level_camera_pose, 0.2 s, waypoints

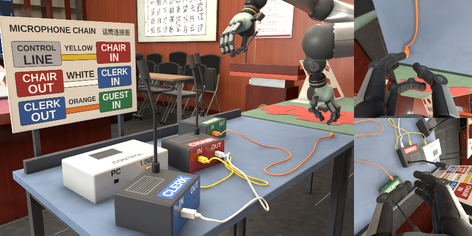R 185 17 1102, -44 78 -44, -74 -60 -32, 4, tips 0 -12 145, 23 10 147, 0 10 147, -23 10 147. L 573 273 1202, 34 91 24, -73 10 67, 29, tips 0 8 145, 23 -23 147, 0 -39 147, -23 19 112. Base. Camera 1135, 0 22 97, 100 0 0
R546504526456578456426440468004t500500500i500500500m500500500r500500500 L643568551534591524427510567029t500500500i500500500m500500500r500500500 B500500500

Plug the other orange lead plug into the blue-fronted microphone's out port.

Rt500499500 L650573552540591515430520569029
